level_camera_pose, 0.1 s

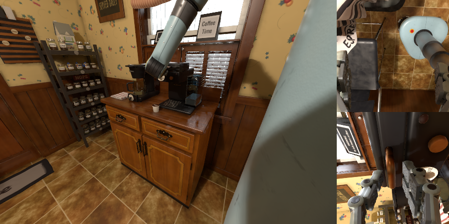R -25 57 701, 10 8 99, -4 100 -8, 29. L -337 -1 -274, 0 100 0, 52 0 86, 104. Camera 340, 0 44 90, 100 0 0
R494514425510508599496600492029 L416500181500600500552500586104

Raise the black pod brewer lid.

R494514425510508599496600492000
